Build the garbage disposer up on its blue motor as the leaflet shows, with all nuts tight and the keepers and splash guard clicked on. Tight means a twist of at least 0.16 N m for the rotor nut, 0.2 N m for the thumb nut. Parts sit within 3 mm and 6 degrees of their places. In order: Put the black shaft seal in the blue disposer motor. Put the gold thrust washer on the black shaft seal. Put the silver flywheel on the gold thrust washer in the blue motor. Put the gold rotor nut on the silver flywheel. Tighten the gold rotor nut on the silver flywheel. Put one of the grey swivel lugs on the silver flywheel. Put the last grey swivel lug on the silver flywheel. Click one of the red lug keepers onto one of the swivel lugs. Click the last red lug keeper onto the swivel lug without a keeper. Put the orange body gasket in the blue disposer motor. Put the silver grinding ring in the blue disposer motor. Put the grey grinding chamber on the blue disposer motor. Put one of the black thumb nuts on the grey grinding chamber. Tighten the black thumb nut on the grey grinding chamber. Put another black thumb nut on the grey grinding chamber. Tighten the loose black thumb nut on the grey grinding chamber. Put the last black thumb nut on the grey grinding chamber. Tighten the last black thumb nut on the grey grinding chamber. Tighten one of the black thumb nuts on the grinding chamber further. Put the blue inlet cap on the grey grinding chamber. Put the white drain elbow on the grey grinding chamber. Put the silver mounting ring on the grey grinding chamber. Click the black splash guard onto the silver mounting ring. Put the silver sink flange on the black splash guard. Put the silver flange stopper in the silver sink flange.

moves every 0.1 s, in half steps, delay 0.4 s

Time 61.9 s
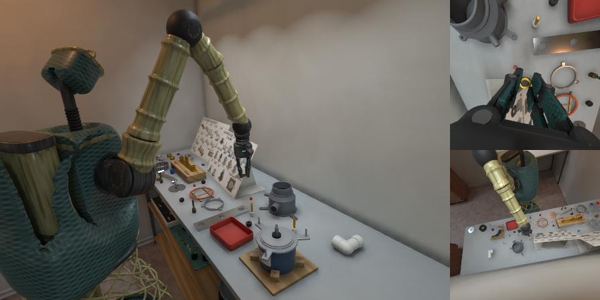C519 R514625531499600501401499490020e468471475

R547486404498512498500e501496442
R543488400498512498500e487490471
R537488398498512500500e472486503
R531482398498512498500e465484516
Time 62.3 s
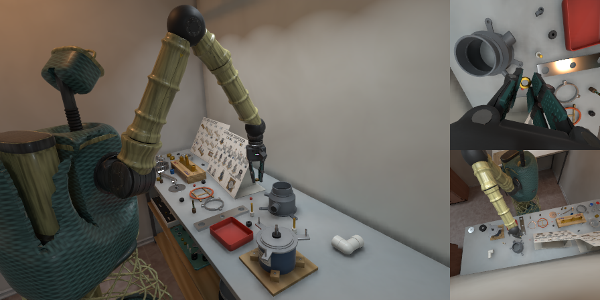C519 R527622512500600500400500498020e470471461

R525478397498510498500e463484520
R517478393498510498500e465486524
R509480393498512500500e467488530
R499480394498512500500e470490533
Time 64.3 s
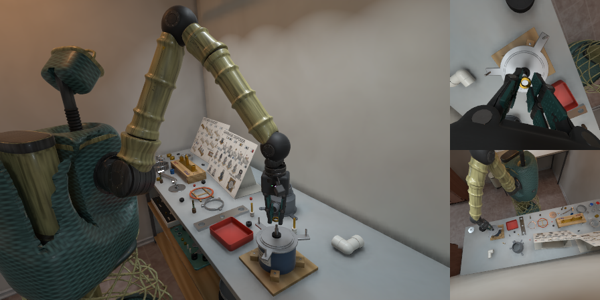C519 R530617430500600500404500530020e464469474

R502520500e523512511
R502528500e529518515
R500530500e528516505
R498532502
R500530500
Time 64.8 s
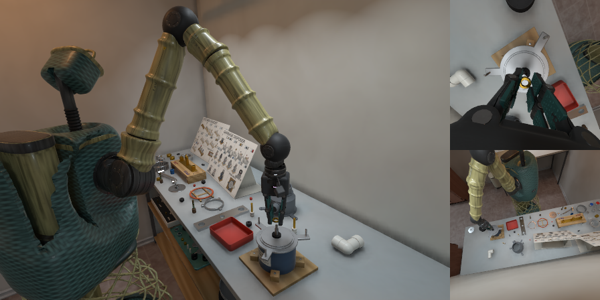C519 R530619429500600500404500530020e466471475

R500526500
R498520500
R498512500
R498508500
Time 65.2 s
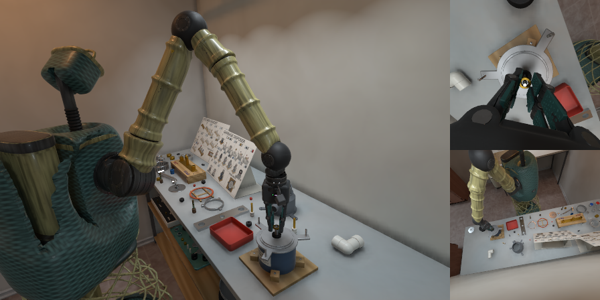C519 R531626429500600500404500530020e472474475

hold
R500502500
hold
hold
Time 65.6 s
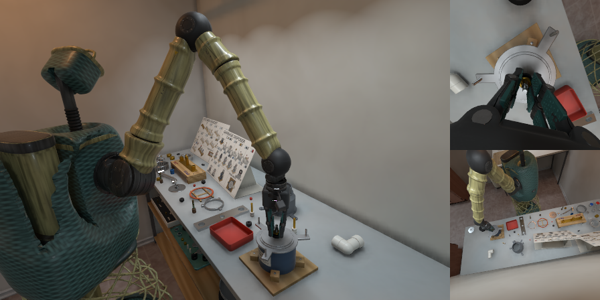C519 R531629429500600500404500530020e474474473

hold
R498498500500500500515
R498498500500500500514
hold
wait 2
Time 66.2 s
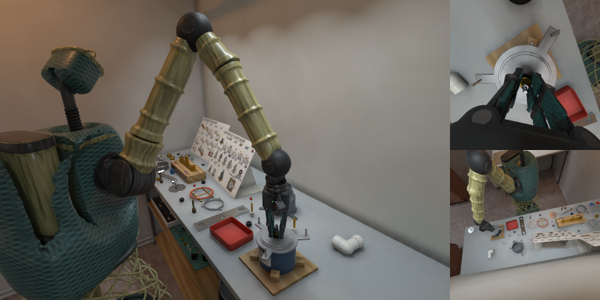C519 R531630429500600500404500530020e475475473

hold
R500482502
R500468502
R498474502e485498527
R498490500e502508534
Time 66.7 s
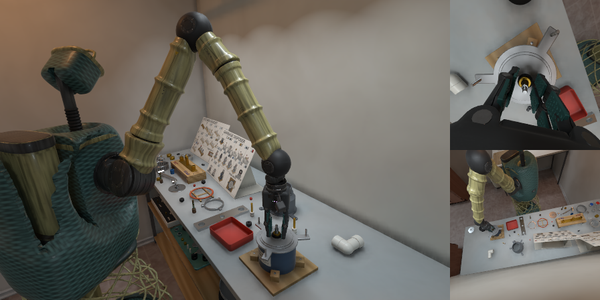C519 R531630429500600500404500530034e475475473

Re510514538
R500494502500500500504e506514540
R501462516e476500549
R502436534500498500500e449490556
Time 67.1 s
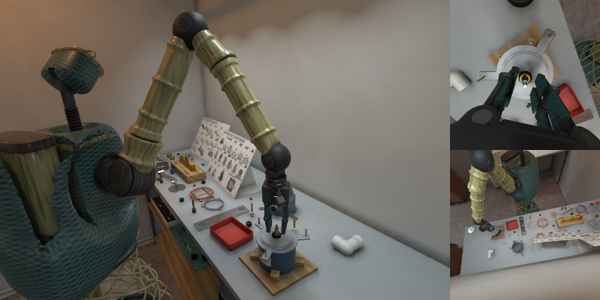C519 R530625430500600500404500529034e472474478

R501452564500494500500e449494560
R500486590500492500500
R503512602500492500500
R503520602500492500500
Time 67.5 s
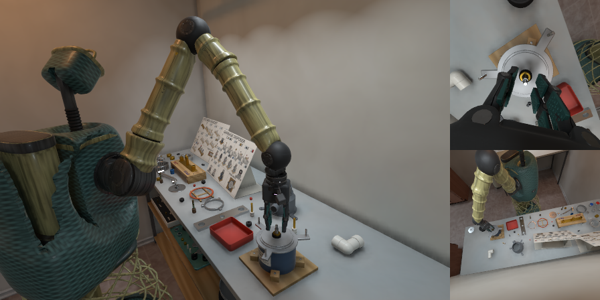C519 R531620432500600500404500529038e467475489

R501522602502492500500
R499522604502490500500
R497522604502490500500
R491520607502492500500
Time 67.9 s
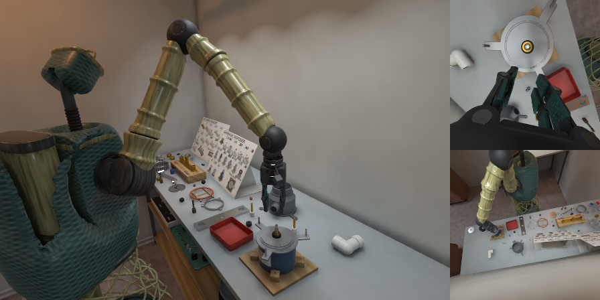C519 R532617448500600500403501525038e461476499

R483518607502492500500
R477516603502492500500
R471516601502492500500
R465516602502490500500
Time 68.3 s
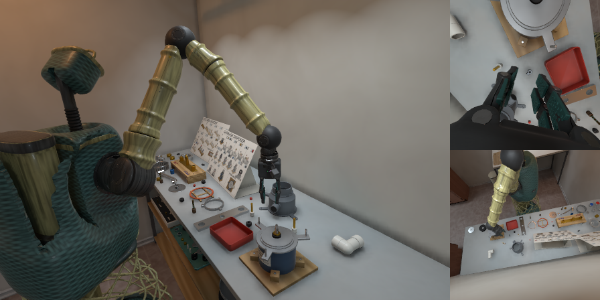C519 R531623474500600500401500517038e454480514

R459516600502490500500
R454516596502492500500e449506530
R450514594502492500500e449504524
R446512591502492500500
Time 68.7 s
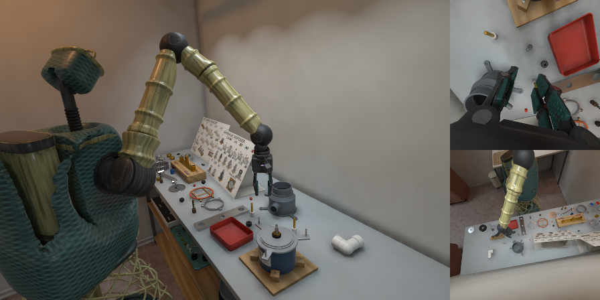C519 R526626496500600499401500511038e444483525

R440510589502492502500
R436510585502492502500e458490494
R434508581502490500500e472472467
R433504575502490500500e476470465
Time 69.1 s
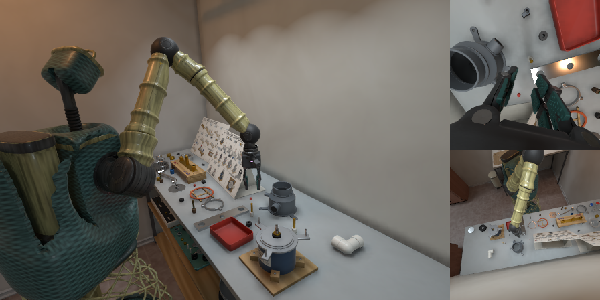C519 R516630517501600499400501504038e432485533

R427504576502492500500e475478475
R421508576502492502500e481480473
R417508570502492502500e487478469
R417506562502492500500e485480471
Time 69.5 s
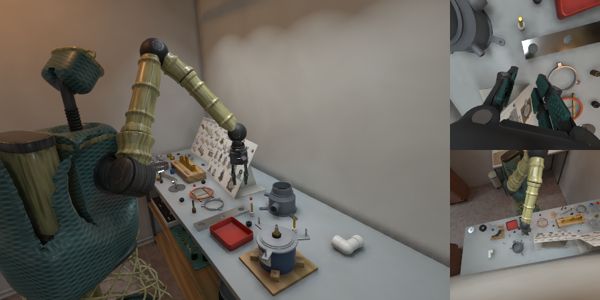C519 R502632535501600500400501498038e422482530

R413502560502490500500e479484479
R409502562500490502500e483486481
R407502560500492502500e493484476
R409502556502492502500e495486478
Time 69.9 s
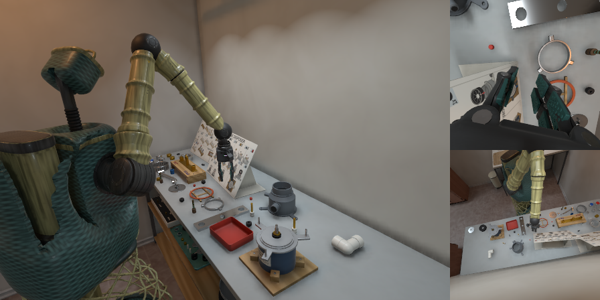C519 R485634551500600500400500492038e417479526

R406498552502492502500e491488482
R404498549502492502500e495490484
R404500543502490502500e503490484
R404500539502490502500e497494488
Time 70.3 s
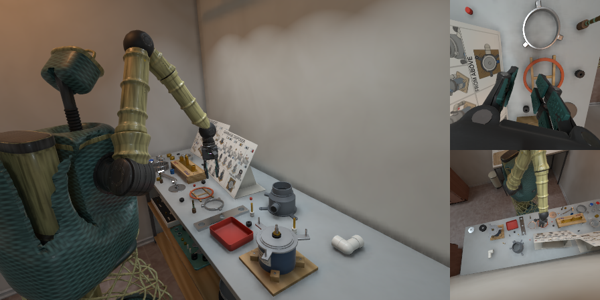C519 R465635564501600499401501485038e412476523

R402500541502492502500e494496494
R398504541500492502500e500500502
R400516539500492502500e509508514
R408530536502492502500e517518527
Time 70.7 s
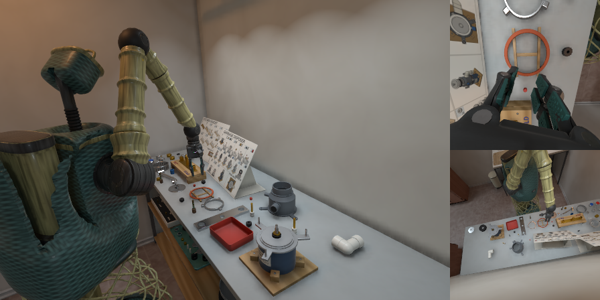C519 R444635574501600499402501478038e409475521

R435544525502494502500e530524537
R467550512e538528542
R488542505e536524534
R496530502e525518523
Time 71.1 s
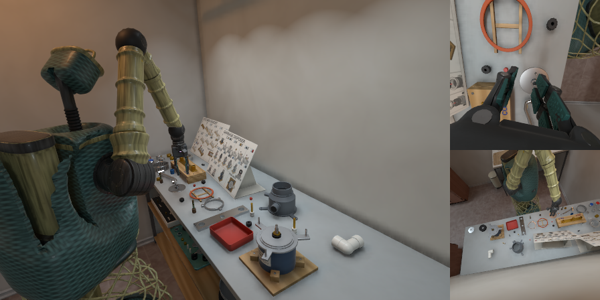C519 R425637581501600499404501473038e407476522

R500514500
R500504500
hold
hold
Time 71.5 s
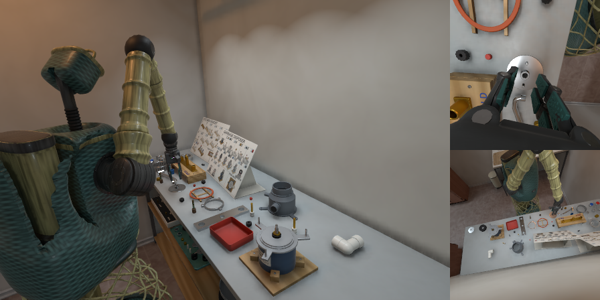C519 R415647585500600500405500470038e413482531

hold
hold
Re518500499
Re530500499
R500504500
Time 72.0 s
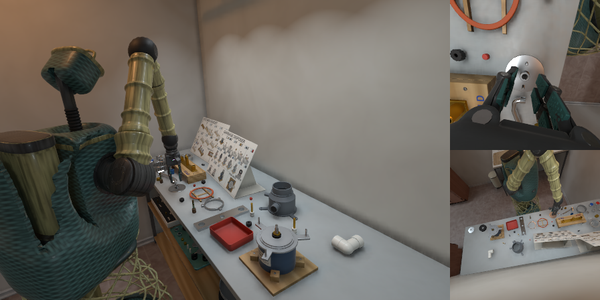C519 R415648585500600500405500470038e414483532

R498524500500498500500
R498542502
R500546504
R500536504e509524530
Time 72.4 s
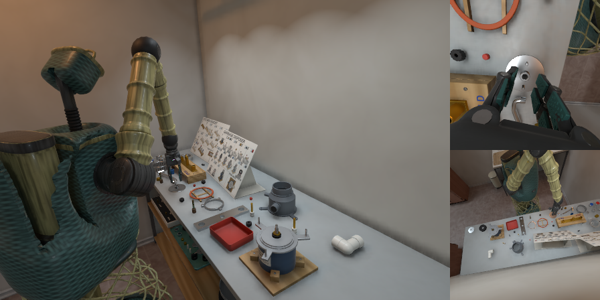C519 R416649585500600500405500470038e418483532

R500524500
R500514498
R498508498
hold
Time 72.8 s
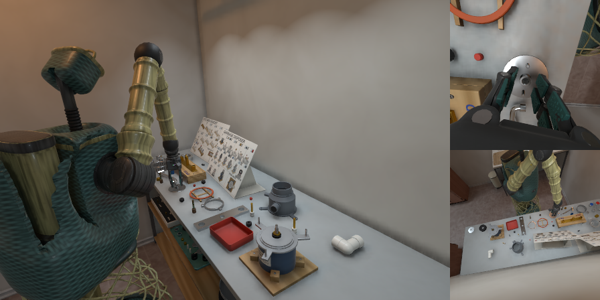C519 R415658586500600500405500469038e418489539

hold
R500498500500498500472
hold
hold
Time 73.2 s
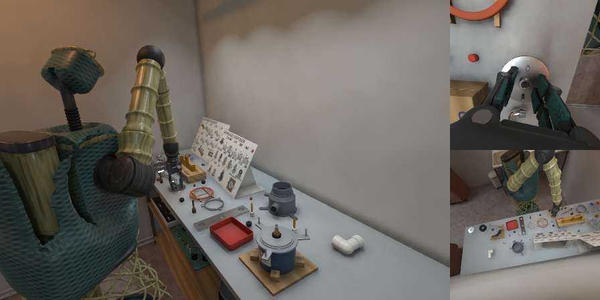C519 R415660585500600500405500469038e418490541

R500500500
R500498500
R500482500
R502464500
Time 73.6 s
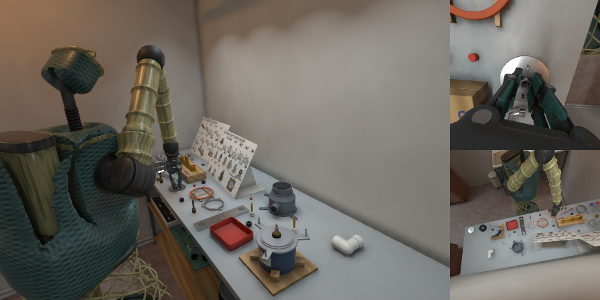C519 R415659585500600500405500469021e418490541

R500452498e484468463
R498452498e474470463
R498470500
R500488502
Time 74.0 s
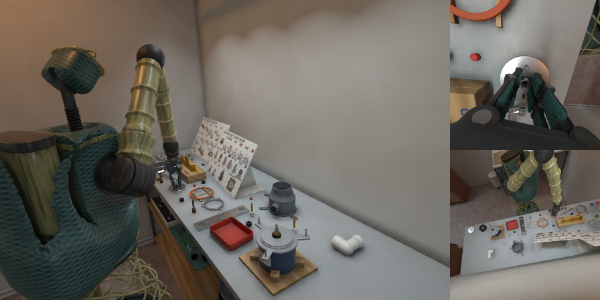C519 R415657585500600500405500469021e418489540

hold
hold
R498480500
R502458500
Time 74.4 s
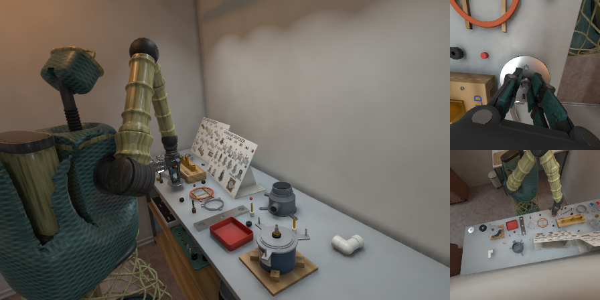C519 R415650585500600500405500469021e415484533

R516436493
R533426484
R561438475e545464438
R586460466e548474450
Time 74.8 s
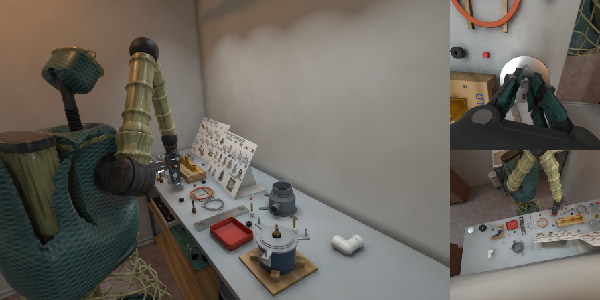C519 R415645586500600500405500469021e415481529

R598478459e540482460
R600484457e544488464
R602484457e554490461
R604486455e558492461
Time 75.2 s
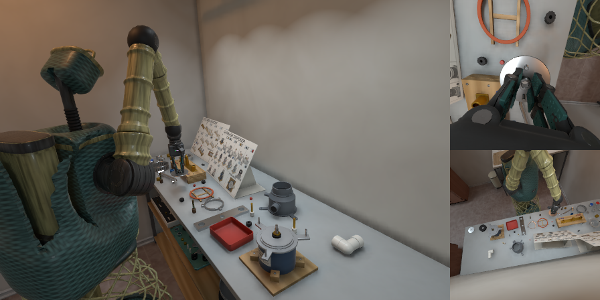C519 R428633580500600500405500468021e423473516

R602486455e556494459
R596486453e552494455
R594488448e550496454
R593488444e550496452
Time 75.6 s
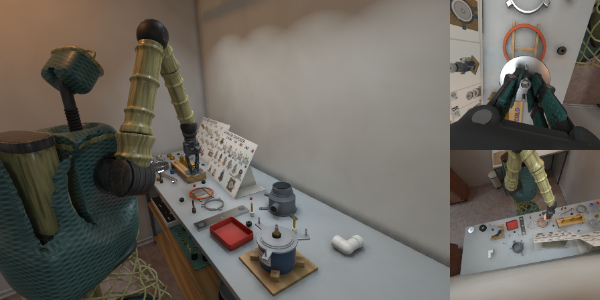C519 R450630571499600500405499469021e436471507

R593488442e548496448
R591490438e545498446
R591490434e543500446
R589490430e541500442
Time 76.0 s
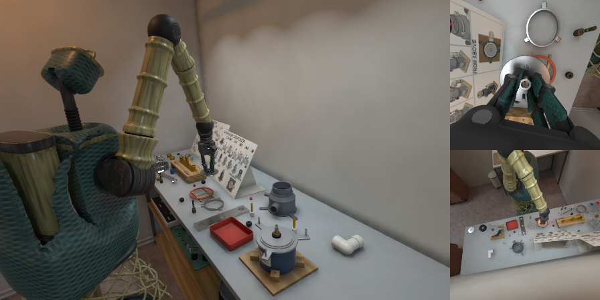C519 R471627559499600500405499469021e449470496

R585490428e539500440
R583490424e533502438
R576488420e527500435
R572486416e523500431
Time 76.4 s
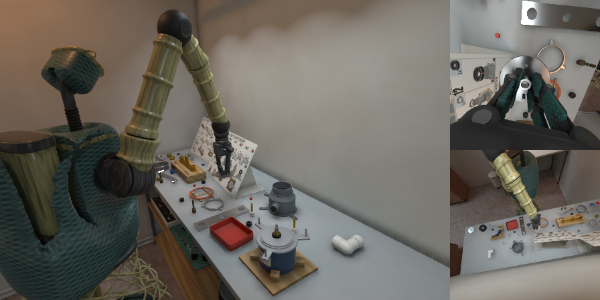C519 R491625545499600501405499468021e460469483

R566486413e517500429
R560488409e513502427
R556488405e494496448
R553486401e467484490
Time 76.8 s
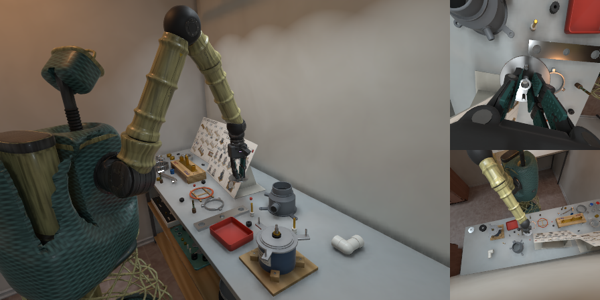C519 R508624528499600501405500469021e467470467

R545482402e455480520
R541480402e455480526
R537482400e461486526
R531482396e467488522
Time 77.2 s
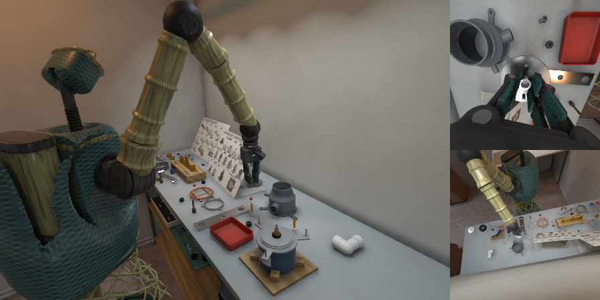C519 R521622507499600501405500469021e467469456

R523478395e469488519
R517474395e471490519
R511474393e473492517
R509474391e477494515
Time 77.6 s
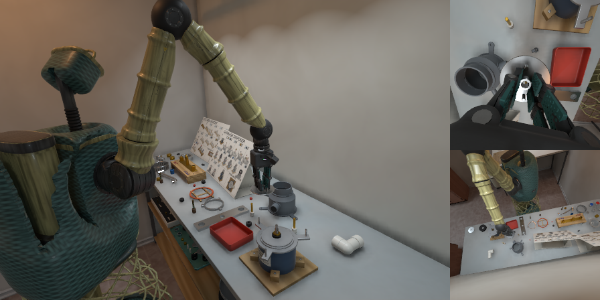C519 R529618485499600501405500469021e459466458

R503474390e481494513
R499474390e486496509
R499478388e494498504
R499484392e504502504
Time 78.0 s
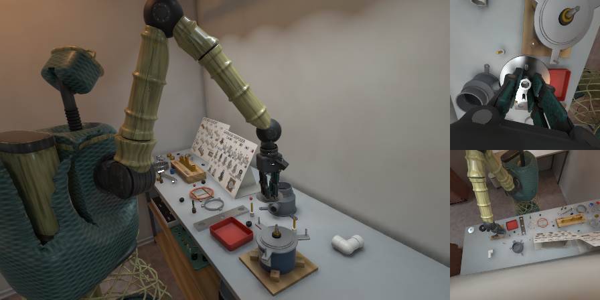C519 R531614461500600501405500469021e454464459

R500500412e519508513
R499516438e531514525
R498524468e533516526
R500522490e527512521
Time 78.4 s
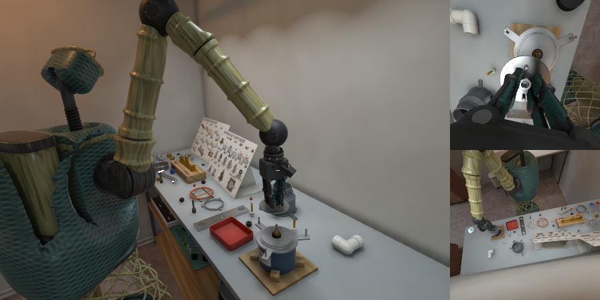C519 R531610437500600501405500469021e453463458

R498510498
hold
hold
hold
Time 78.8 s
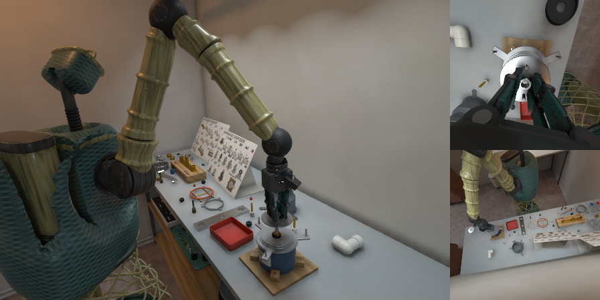C519 R531615429500600500405500469021e460466462

hold
hold
hold
hold
